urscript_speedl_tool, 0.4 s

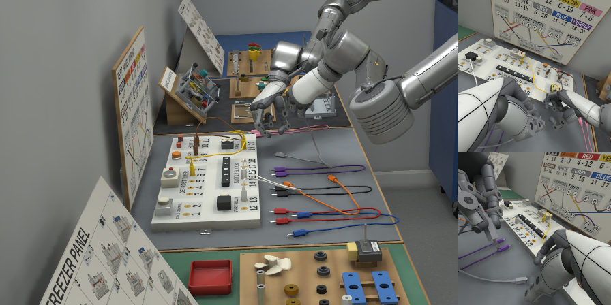R 91 674 1967, 18 94 -30, -85 0 -53, 12, tips 16 31 122, 18 71 124, 7 47 80, -11 43 71. L 149 575 1908, -7 67 74, 83 -37 42, 0, tips 17 -39 134, 17 -61 136, 7 -48 68, -11 -47 60. Base. Camera 734, -2 34 94, 100 5 0

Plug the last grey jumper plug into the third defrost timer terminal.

speedl(in_tool([-0.007, 0.013, 0.015, 0.30, -0.17, -0.89]), a=5) # right
rq_move(225) # right
set_thumb([0.000, 0.000, 0.000]) # right
set_index([0.000, 0.000, 0.000]) # right
set_middle([0.000, 0.000, 0.000]) # right
set_ring([0.000, 0.000, 0.000]) # right
speedl(in_tool([-0.001, -0.001, -0.001, 0.00, 0.00, 0.00]), a=5) # left
rq_move(255) # left
set_thumb([0.000, 0.000, 0.000]) # left
set_index([0.000, 0.000, 0.000]) # left
set_middle([0.000, 0.000, 0.000]) # left
set_ring([0.000, 0.000, 0.000]) # left
set_base([0.000, 0.000, 0.000])
